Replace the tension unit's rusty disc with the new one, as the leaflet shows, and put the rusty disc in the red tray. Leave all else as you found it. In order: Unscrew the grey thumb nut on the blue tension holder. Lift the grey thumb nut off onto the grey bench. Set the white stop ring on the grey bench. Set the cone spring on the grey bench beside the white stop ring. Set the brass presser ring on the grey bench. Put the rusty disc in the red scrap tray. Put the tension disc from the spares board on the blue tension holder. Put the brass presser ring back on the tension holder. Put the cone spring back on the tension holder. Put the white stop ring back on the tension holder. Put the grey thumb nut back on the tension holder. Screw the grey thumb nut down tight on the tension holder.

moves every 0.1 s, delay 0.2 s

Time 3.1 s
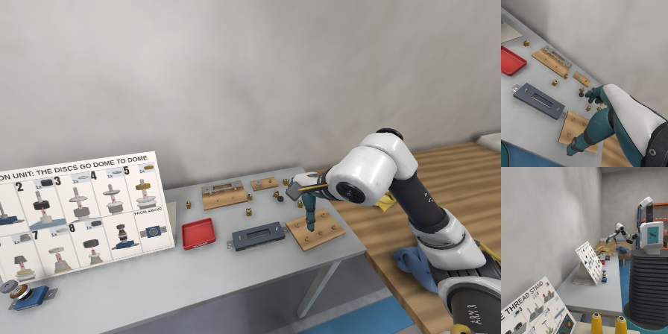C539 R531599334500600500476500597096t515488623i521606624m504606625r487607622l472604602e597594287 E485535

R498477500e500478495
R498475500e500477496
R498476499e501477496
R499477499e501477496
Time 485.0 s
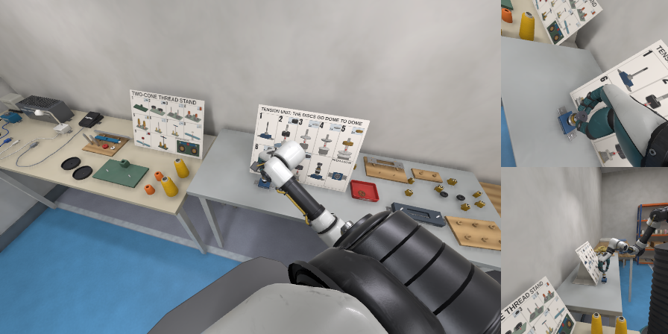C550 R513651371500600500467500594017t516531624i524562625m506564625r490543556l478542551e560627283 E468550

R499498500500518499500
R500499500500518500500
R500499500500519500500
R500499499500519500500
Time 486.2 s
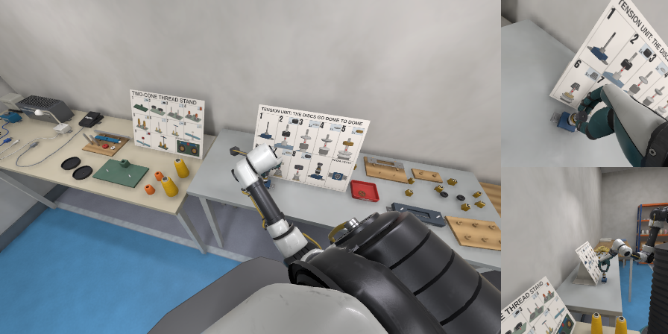C550 R512651371500600499541501591017t516531624i524562625m506564625r490543556l478542551e531634281 E468550

R500498500500518500500
R500499500500518500500
R500499500500519500500
R500498500500518500500
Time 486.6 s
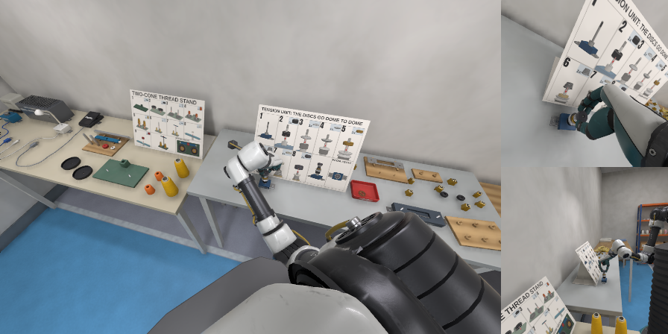C550 R512651371500600499563501578017t516531624i524562625m506563625r490543556l478542551e524633283 E468550

R500498499500518500500
R500499499500518499500
R500499499500518499500
R500498499500518500500
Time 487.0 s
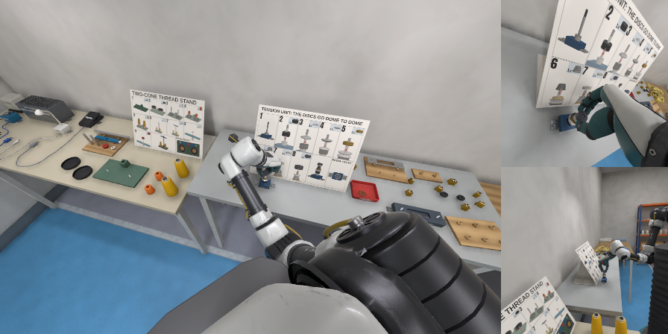C550 R512651371499600499580501560017t516531624i524562625m506563625r490543556l478542551e519631287 E468550

R500499499500515500500
R500499499500511500500
R500499499500506500500
hold
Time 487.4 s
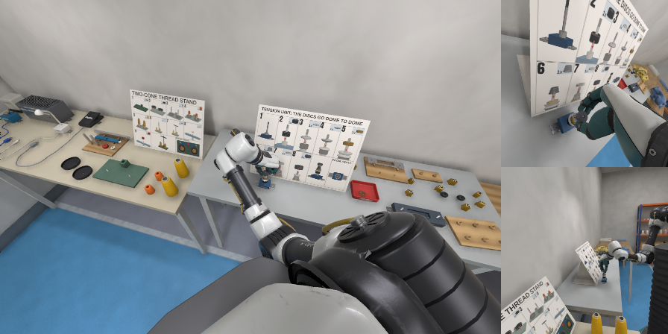C550 R512651371500600499592500539017t515531624i524561625m506563625r490543556l478542551e516629291 E468550

hold
Rt502517495i498492498m500492498
Rt500506498i499497499m500497499
Rt500499500i500501500m500501500
Rt500497500i500503500m500503500
Rt500496500i500505500m500505500
Rt500488500i500514500m500513500r500500503l500498504
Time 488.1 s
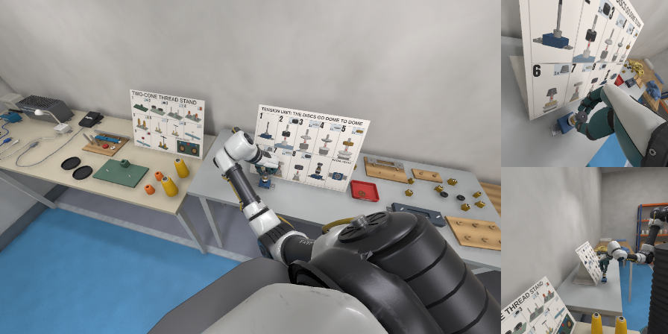C550 R512651372500600499594500534019t515529625i524562625m506564625r490543556l478542551e515629292 E468550

Ri500511500m500509500r500499504l500499503
Rt500493500i500507500r500498507l501498506
Rt500499500r500499504l500500503
Rr500501503l500500503
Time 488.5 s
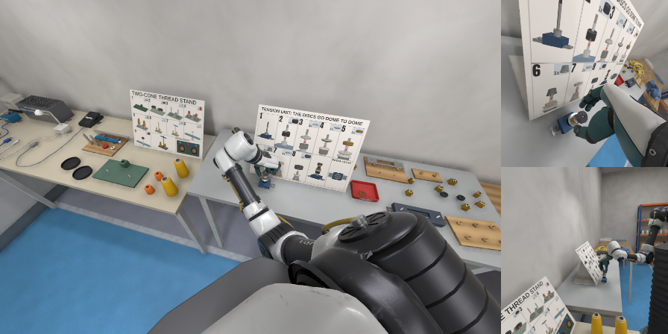C550 R512651372500600499594500534040t515519625i524574625m506575625r490542558l478540554e515629292 E468550

R500498499500499500500r500500502l500500502
R500498499500493500500r500500502
R500498499500484500500
R500498498501473500500r500499501l500500501
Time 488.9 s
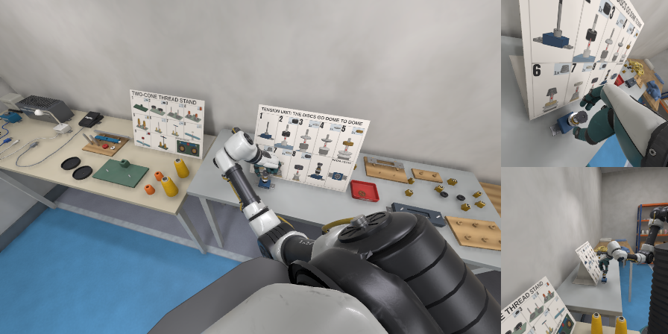C550 R512651372500600499594500535042t515518625i524575625m506576625r490542563l478540557e515629292 E468550

R500499498501465500500r500499501
R500498498500461500500
R500498499500460500500r500500501l501499501
R500498500500460500500r500500501
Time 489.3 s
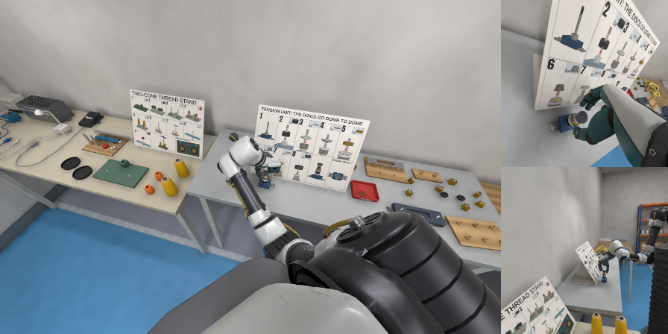C550 R512651371500600499578500563042t515518625i524575625m506576625r490541565l478540559e520632286 E468550

R500498499500459500500
R499498499500460500500
R499498499500460501500
R499498499500460501500
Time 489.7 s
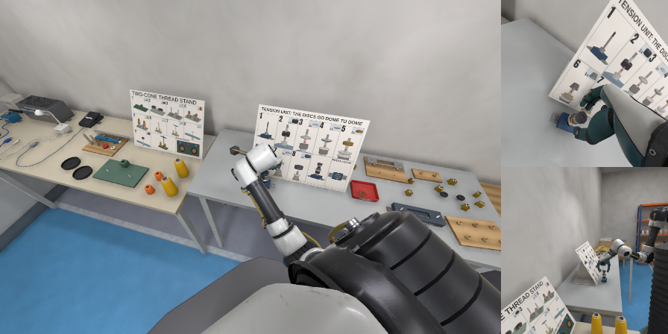C550 R513651372501600499532501595042t515518625i524575625m506576625r490540566l479539560e533634281 E468550

R499498499500460501500
R499499499500461501500
R500499500500460501500
R500499500500460501500
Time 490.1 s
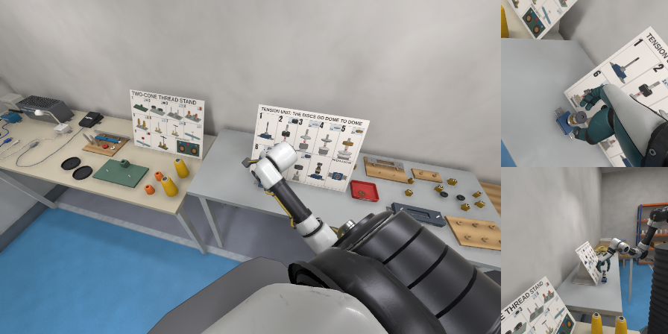C550 R513651372501600499478501598042t515518625i524575625m506576625r490540566l479539560e554630283 E468550

R500499499500460500500
R499498500499460500500
R499498500499460500500
R499498501499460501500
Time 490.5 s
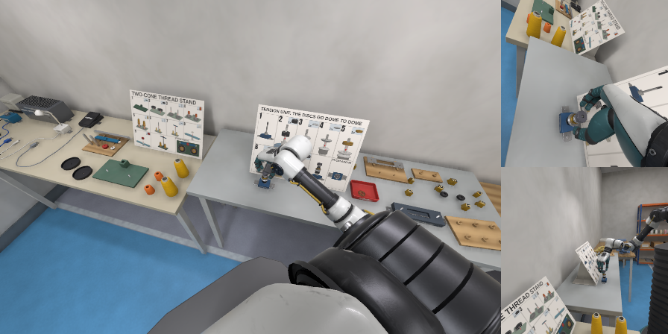C550 R513651372501600500430501571042t515518625i524575625m506576625r490540566l479539560e573618290 E468550

R500498501499460501500
R500498501499460501500
R500498500500462500500
R499498499500467500500
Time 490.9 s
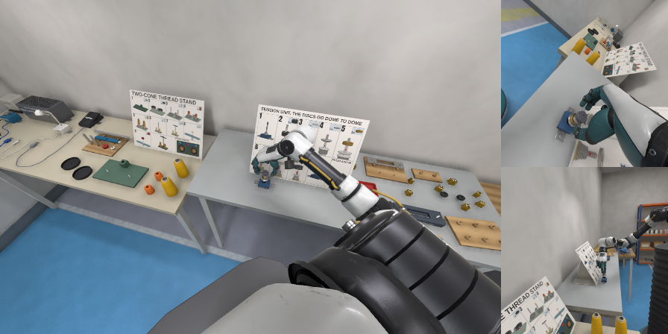C550 R512651372501600500403501523042t515518625i524575625m506576625r490540566l479539560e576611300 E468550

R499498499500475500500
R500499498500486500500
R501499497
hold
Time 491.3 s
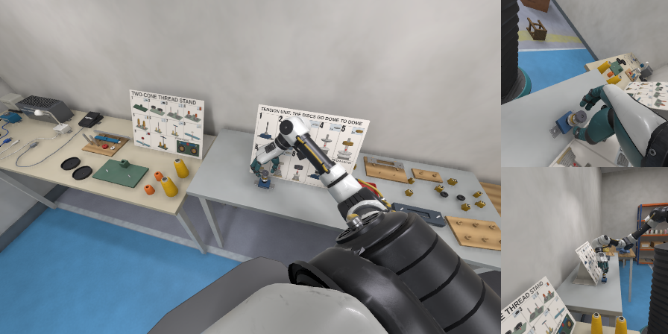C550 R512651372500600501402500479042t515518625i524575625m506576625r490540566l479539560e566612308 E468550

hold
hold
Rt500506500i500495500m500495500
hold
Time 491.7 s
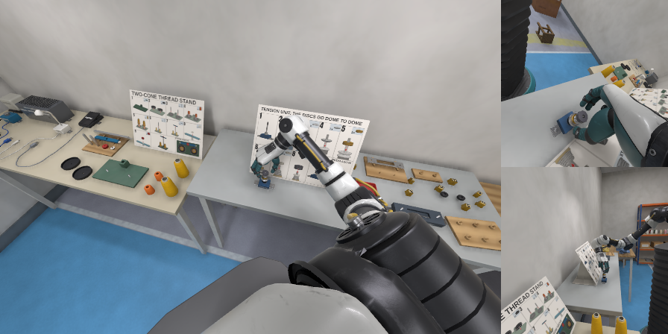C550 R513651372500600501403501474042t515518625i524575625m506576625r490540566l479539560e566612308 E468550

Rt500506500i500495500m500495500
Rt500505500i500495500m500495500
Rt500505500i500495500m500495500
Rt500505500i500495500m500495500
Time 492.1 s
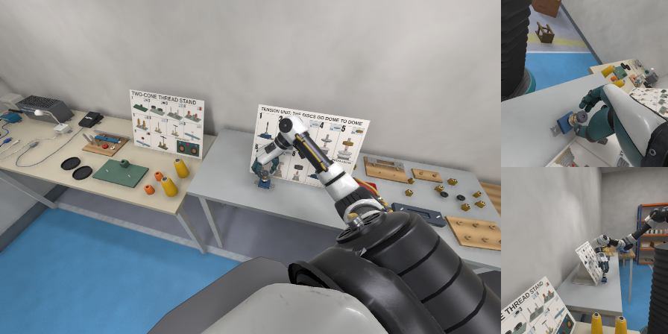C550 R513651372500600501403501474031t515524625i524570625m506570625r490540566l479539560e566612308 E468550

Rt500505500i500495500m500495500
Rt500505500i500495500m500495500
Rt500500499i500495500m500500499
Rt500507498i499498499m500497498l500500499
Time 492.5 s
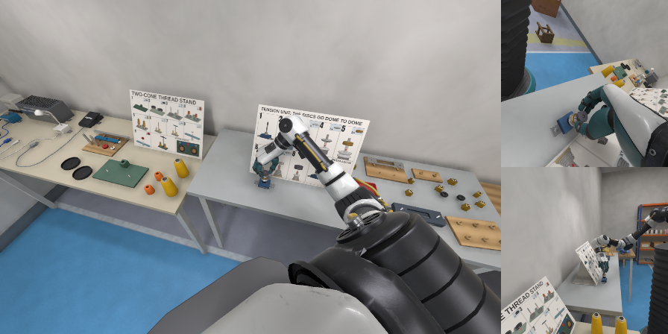C550 R513651372500600501403501474021t515529625i524564626m506565626r490540566l479539560e566612308 E468550

Rt501515495i499495498m500493497r500500497l500500498
Rt501518495i498494498m500492498l501500497
Rt501516495i499493498r500500497
Rm499492497r500500497l501500497
R499498498r500500497
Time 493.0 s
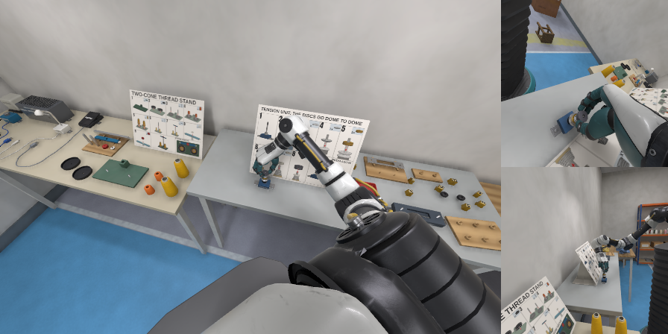C550 R513651372500600501403501474018t515531624i524563625m507564625r490540564l479539558e566612308 E468550

Rt502516495r500500497l500500498
Rm500492497r500500497l500500498
R499498499500501500500t502517495i498493498m500491497l500500498
R499498499500504500500t502518495r500501497l500501498
R499498499500508500500t502518494i498492497
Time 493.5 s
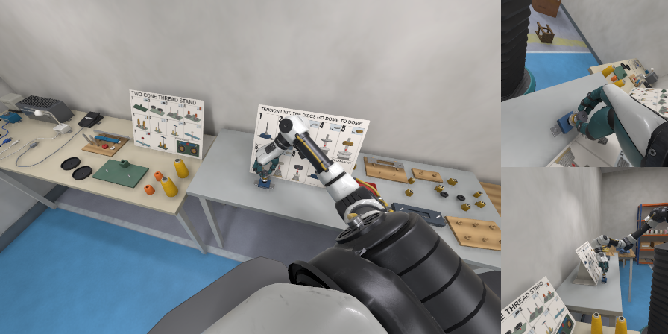C550 R513651371500600501403501474018t515531624i524562625m506564625r490540560l479539554e566612308 E468550

R499498498500513500500t502519494i499492497l500501499
R499498498500516500500m500491496r499501499l500501499
R499498499500518500500
R499498499500519500500t503521493i499492497m500490496r500501499l500501499
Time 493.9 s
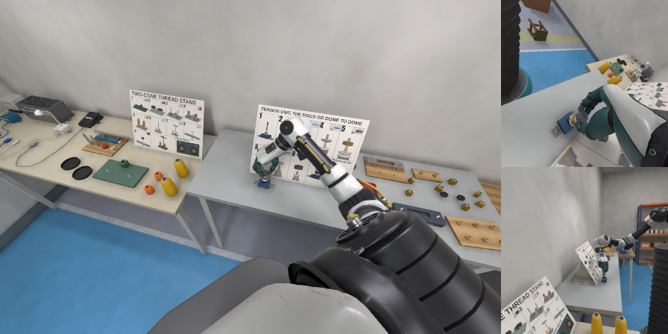C550 R513651371500600500401501484017t515530624i523562625m506564625r490541557l479540552e568611306 E468550

R499498499500519500500t503522492i498491497r500501499l500501499
R499498498500519500500
R499498499500519500500r500501499
R499498499501519500500
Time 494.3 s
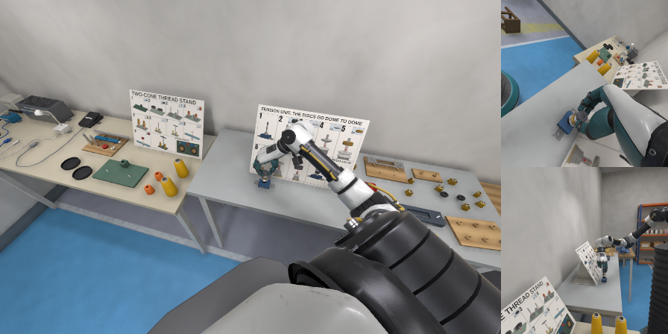C550 R513651371501600500400501509017t515531624i524562625m506564625r490542556l478541551e574610302 E468550

R499498499501519500500
R499498499500519500500
R498498499500519500500
R498498499500519500500
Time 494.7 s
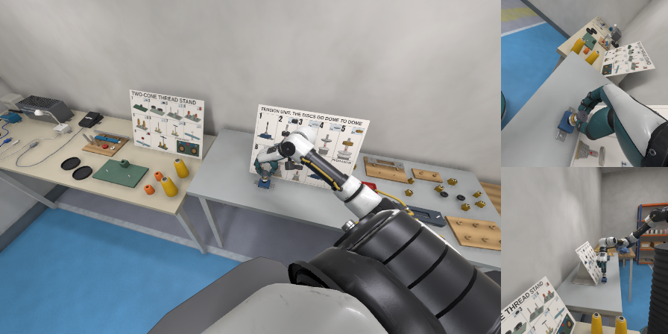C550 R513651371501600500406500535017t515531624i524563625m506564625r490543556l478542551e578610298 E468550

R498498499500519500500
R498498499500519499500
R499498500500519499500
R499498500500519500500
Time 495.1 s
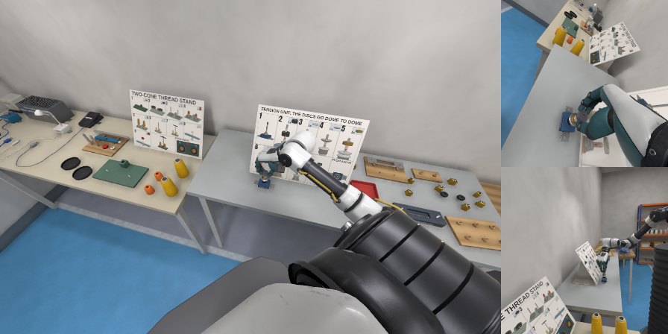C550 R513651371500600500419500558017t515531624i524563625m506564625r490543556l478542551e577613293 E468550

R499498500500519500500
R499499500501519499500t502520493m500489495
R499499500500519499500
R499499500500518499500
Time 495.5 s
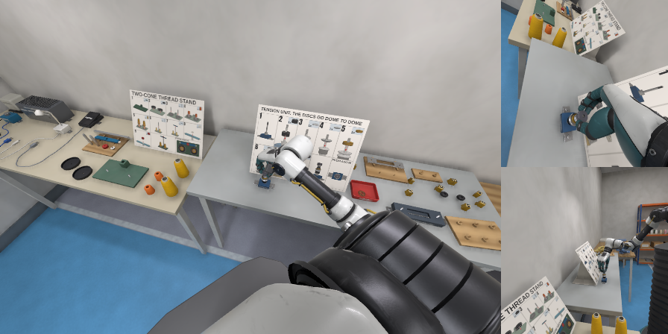C550 R513651371500600499437500577017t515531624i524563625m506564625r490543556l478542551e573619289 E468550

R499499500500518500500
R499499500500519500500
R499499500500520500500
R499499500500519499500
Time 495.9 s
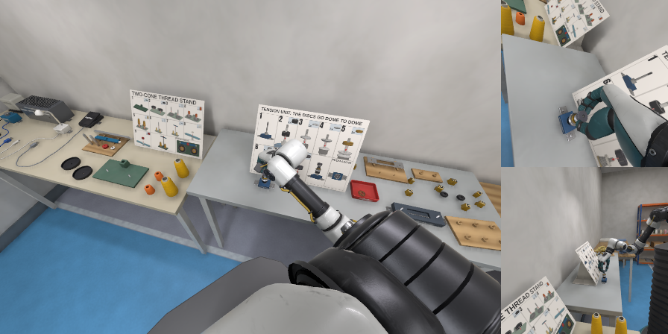C550 R513651371500600500458500591017t515531624i524562625m506564625r490543556l478542551e564625285 E468550

R499499500500519499500
R499499500500518499500
R499499500500515499500
R500499500500511500500
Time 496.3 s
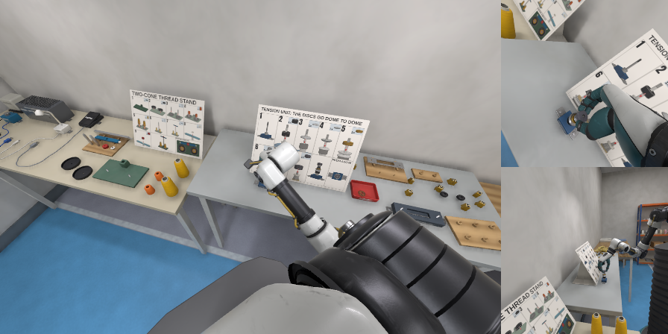C550 R512651371500600499483501599017t515531624i524562625m506564625r490543556l478542551e553631282 E468550

R500498500500507500500
hold
hold
R500499500500503499500
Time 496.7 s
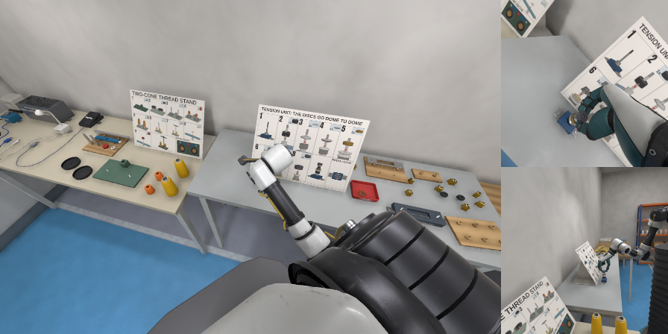C550 R513651371500600499500501600017t515531624i524562625m506564625r490543556l478542551e546633281 E468550

R500499500500507500500
R499499500500512500500
R499499500500515500500
R499499500500518499500
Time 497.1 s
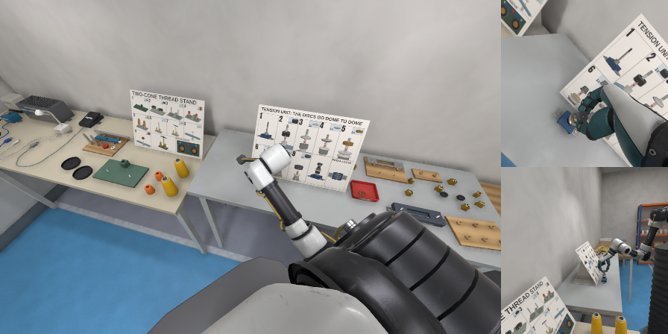C550 R512651371500600499505501600017t515531624i524562625m506564625r490543556l478542551e544633280 E468550

R500499500500518499500
R500498500500518499500
R501498500500518500500t505522493
R501498500500518500500
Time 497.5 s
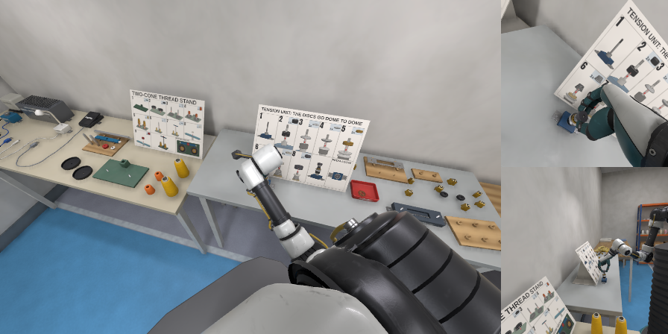C550 R512651371500600499527501596017t514530624i524562625m506564625r490543556l478542551e535634280 E468550

R501498500500517500500
R501498499500514499500
R501498498501511499500
hold
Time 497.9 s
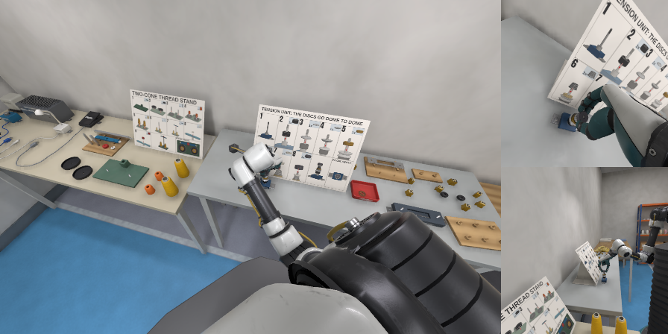C550 R512651371500600499549501587017t515531624i524561625m507564625r490543556l478542551e528634282 E468550

R502498498500503500500
hold
hold
hold
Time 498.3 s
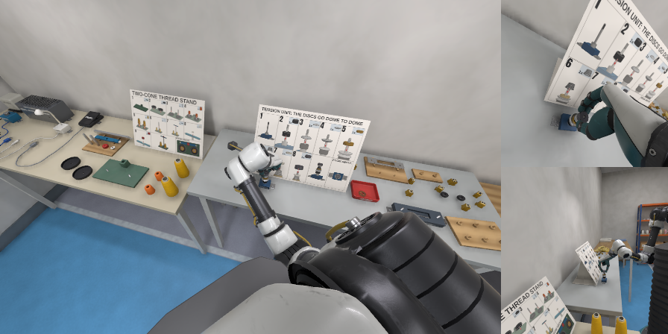C550 R512651371500600500557500582017t514531624i524561624m507564625r490543556l478542551e525633282 E468550

hold
hold
R502497498t506522493i499493498
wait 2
R501497498
hold
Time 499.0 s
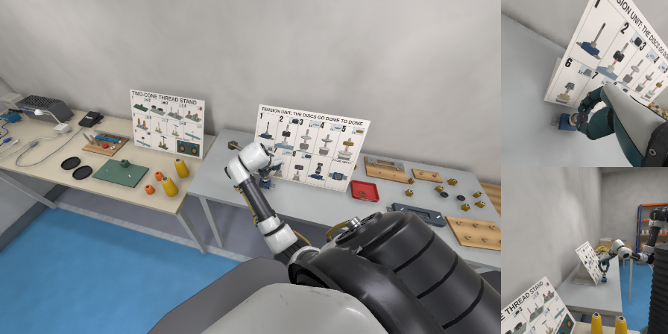C550 R512651371500600499558501582016t515531624i524561625m507564625r490543556l478542551e525633282 E468550

hold
Rt502511497i499496499m499494498
Rt500499500i500499500m500499500
Rt500498500i500502500m500502500
Rt500496500i500504500m500504500
Rt500490500i500511500m500510500r500499502l500499501
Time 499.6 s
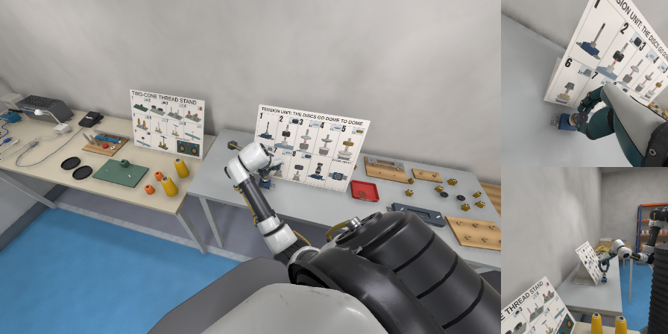C550 R512651371500600499558500582019t515530625i525561625m507565626r490543556l478542551e525633282 E468550

Rt500486499i499515500m500510500r500498506l501498505
Rt500490500i499511500r500499504l500499504
Rt500496500i499504500r500499503l501498504
Rr500499505l500499504
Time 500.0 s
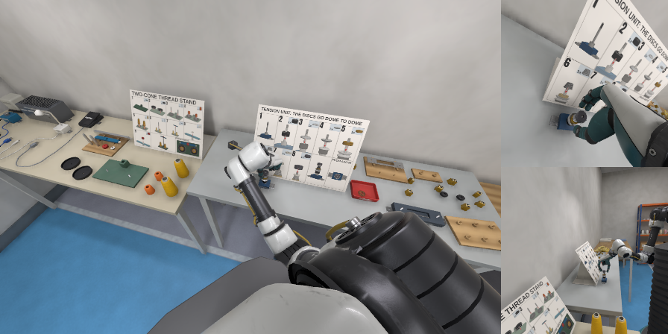C550 R512651371500600500558500582042t515518624i524575625m507575626r490541559l479540554e525633283 E468550

Rt500501500l500499504
Rr500500504
hold
hold
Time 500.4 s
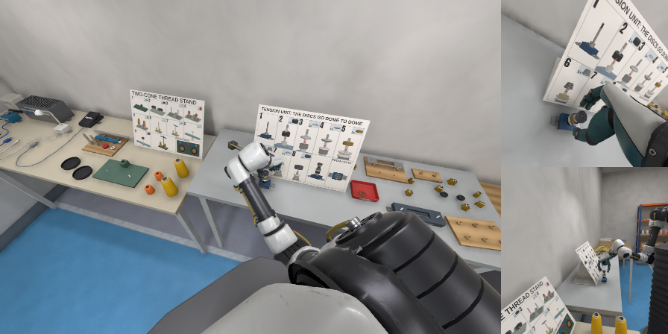C550 R512651371500600499558500582045t515517625i524576625m507577626r490540565l478539558e525633282 E468550

R500497499l501500501
R500496499i500501500
R500494500
R499493500t500499500i500502500m500501500
R499491499
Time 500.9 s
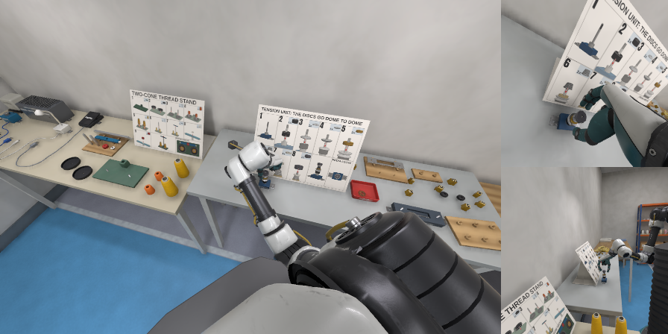C550 R512650371500600499558500582045t515517625i524576625m507577626r490540566l479539560e525633283 E468550

R499488499t500497500i500503500m500503500
R499484498500499500500
R499480498t500495500i500505500m500505500
R498476496500498500500t500495500i500505500m500505500
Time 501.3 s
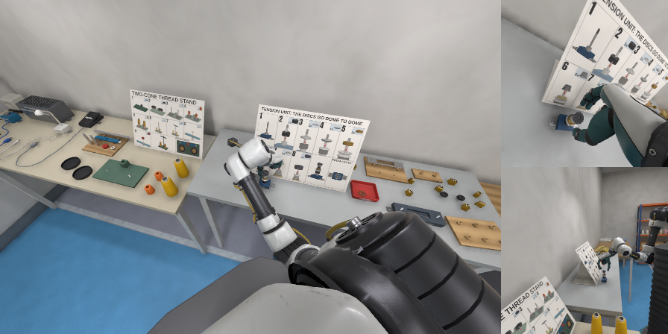C550 R512647371500600499558500582049t515515625i524579625m507579626r490540566l479539560e525633284 E468550

R498474494500497500500t500495500i500505500m500505500
R498472490500494500500t500492500i500507500m500507500
R498471487500492500500t500495500i500504500m500505500
R498471485500491499500t500490500i500509500m500509500
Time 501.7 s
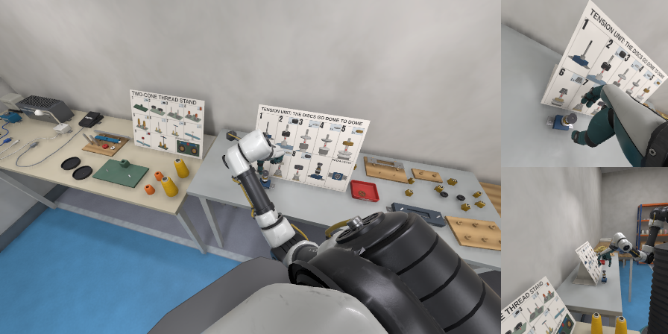C550 R512638370500600500555500584060t515510625i524585625m507585626r490540566l479539560e523632286 E468550

R498472485500490499500t500495500i500505500m500505500
R498475485500490500500t500490500i500510500m499510500
R499479487500491500500
R499487492
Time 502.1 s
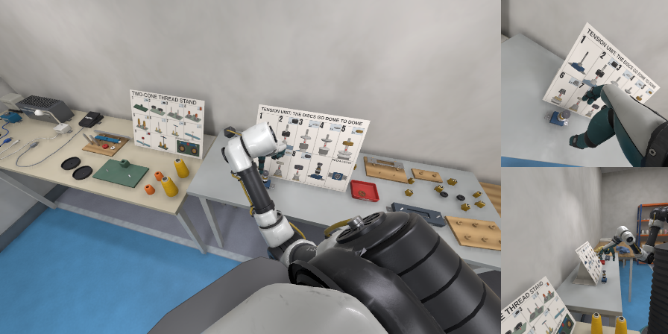C550 R512627364501600500543500590078t515500625i524593625m507593626r490540566l479539560e521632287 E468550

hold
hold
hold
hold
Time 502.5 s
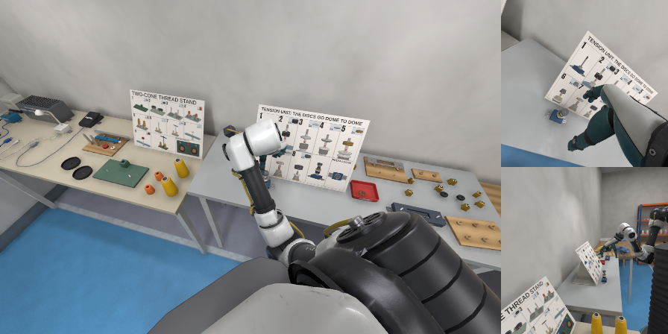C550 R511623362501600500538500593091t515494625i524600625m506600626r490540566l479539560e520631288 E468550

hold
hold
hold
hold
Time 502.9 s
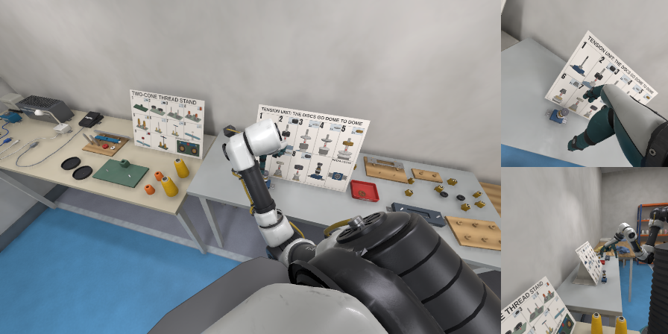C550 R511623362501600500538500593091t515494625i524600625m506600626r490540566l479539560e520631288 E468550

hold
hold
hold
hold
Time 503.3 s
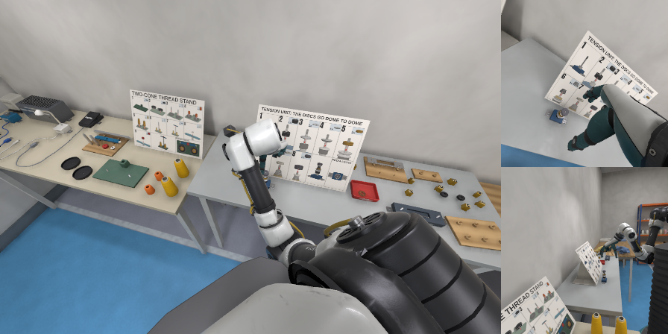C550 R511623362501600500538500593091t515494625i524600625m506600626r490540566l479539560e520631288 E468550

done
